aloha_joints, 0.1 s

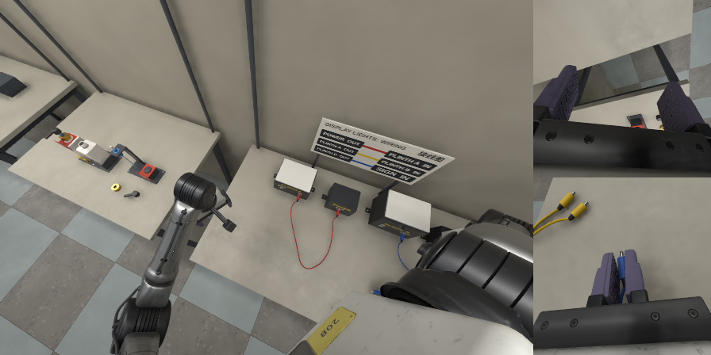R joints -28 57 -90 79 -122 -69 -38, -111 -334 863, 63 59 -50, 69 -73 0, 11. L joints 39 7 -53 100 39 -115 63, 449 -4 1094, 0 0 -100, 0 100 0, 94. Torso joints 572. Base. Camera 209 -37 1699, 35 -26 -90, -60 -80 0
[0.684, 0.130, -0.928, 1.741, 0.676, -2.009, 1.094, 1.00, -0.491, 0.990, -1.580, 1.377, -2.125, -1.208, -0.669, 0.11, 0.572, 0.000, 0.000, 0.000]

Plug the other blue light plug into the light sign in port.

[0.683, 0.131, -0.929, 1.741, 0.675, -2.009, 1.094, 1.00, -0.595, 0.996, -1.543, 1.368, -2.028, -1.369, -0.626, 0.00, 0.572, 0.000, 0.000, 0.000]
